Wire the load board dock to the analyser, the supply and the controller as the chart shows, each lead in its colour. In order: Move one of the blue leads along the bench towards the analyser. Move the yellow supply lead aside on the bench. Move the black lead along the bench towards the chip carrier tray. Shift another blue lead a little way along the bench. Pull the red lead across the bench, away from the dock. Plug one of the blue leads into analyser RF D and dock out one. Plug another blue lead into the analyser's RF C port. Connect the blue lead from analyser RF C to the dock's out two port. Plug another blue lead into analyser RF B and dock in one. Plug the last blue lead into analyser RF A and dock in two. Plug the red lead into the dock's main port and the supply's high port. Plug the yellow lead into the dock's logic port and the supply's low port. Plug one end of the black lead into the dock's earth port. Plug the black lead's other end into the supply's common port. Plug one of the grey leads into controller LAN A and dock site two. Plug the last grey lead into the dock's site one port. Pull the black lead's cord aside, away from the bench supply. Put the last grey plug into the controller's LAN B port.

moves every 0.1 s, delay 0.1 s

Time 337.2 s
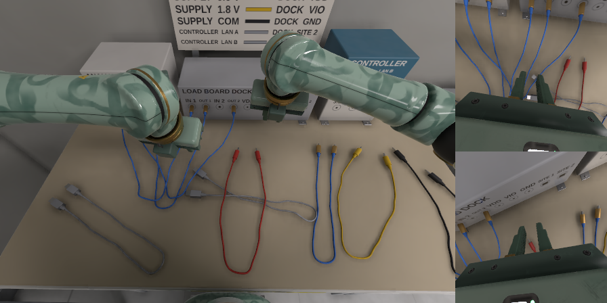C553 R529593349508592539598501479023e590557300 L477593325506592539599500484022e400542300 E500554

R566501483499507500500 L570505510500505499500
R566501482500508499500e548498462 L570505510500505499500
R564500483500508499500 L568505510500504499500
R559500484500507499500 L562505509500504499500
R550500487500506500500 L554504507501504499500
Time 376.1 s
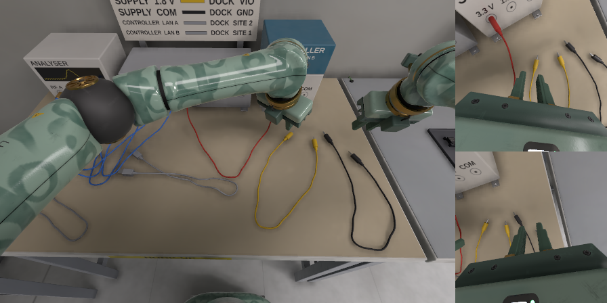C553 R584594341504592540600500492023e627556265 L538598346527591530572501431022e453551307 E500554

hold
hold
R501500499
hold
hold
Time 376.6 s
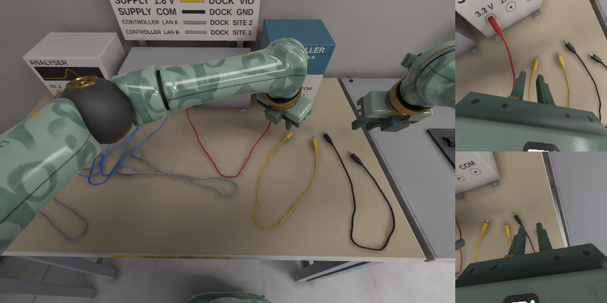C553 R584594341503592540600500492023e627556265 L539598346528591530572501431022e454550307 E500554

L503506501
L507514503
L511523505500501500500
L513529507
L513529506500501499500
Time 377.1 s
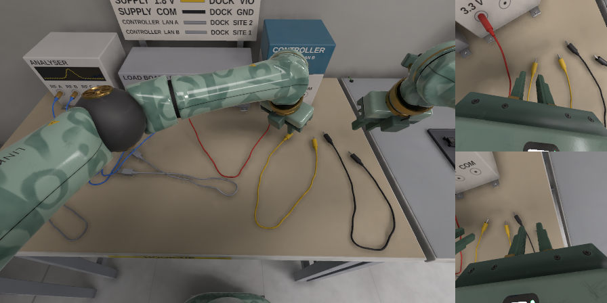C553 R584594341504592540600500492023e627556265 L542605348528591529571501430022e458553306 E500554

L510524505
L506516504
L504511503
hold
L501501500500500500478
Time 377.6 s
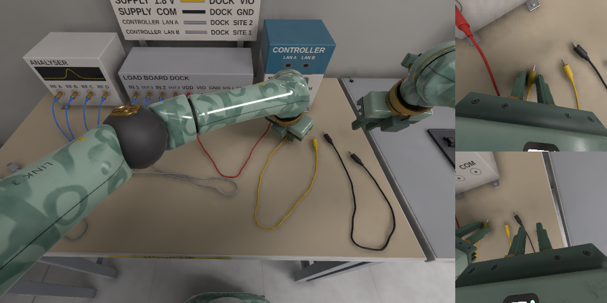C553 R584594341504592540600500492023e627556265 L546614350529591529571500430022e465559302 E500554

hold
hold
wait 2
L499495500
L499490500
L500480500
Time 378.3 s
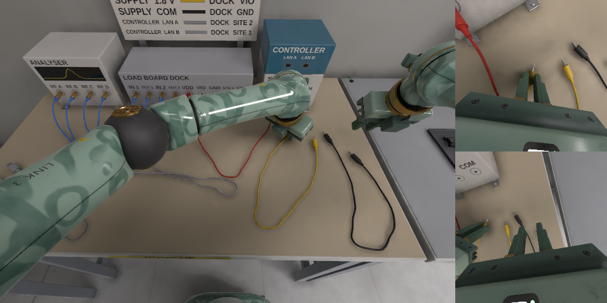C553 R584594341503592540600500492023e627556265 L546614351529591529571500430011e466559302 E500554

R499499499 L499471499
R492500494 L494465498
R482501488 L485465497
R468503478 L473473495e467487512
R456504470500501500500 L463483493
